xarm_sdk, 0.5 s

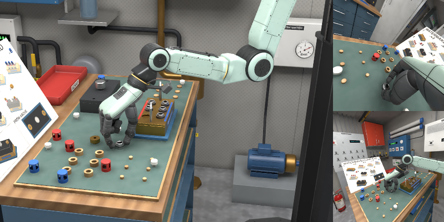R 636 191 34, 1 0 -100, 93 36 1, 14, tips 20 34 148, 20 80 150, 8 53 89, -13 48 80. Base. Camera 672 1443 720, -12 -90 -43, -99 13 1
arm.set_servo_cartesian([636.0, 191.5, 34.1, 179.3, 0.1, 110.9])
arm.set_gripper_position(100)
arm.move_thumb(19.7, 33.6, 148.4)
arm.move_index(20.5, 79.9, 149.9)
arm.move_middle(7.9, 52.6, 89.3)
arm.move_ring(-13.4, 48.3, 79.5)
base.move(0.0, 0.0, 0.0)

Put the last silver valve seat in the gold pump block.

arm.set_servo_cartesian([636.1, 191.2, 32.3, 179.1, 0.1, 110.9])
arm.set_gripper_position(0)
arm.move_thumb(20.5, 44.0, 146.1)
arm.move_index(21.6, 69.7, 147.9)
arm.move_middle(7.9, 52.8, 84.3)
arm.move_ring(-13.4, 48.3, 74.4)
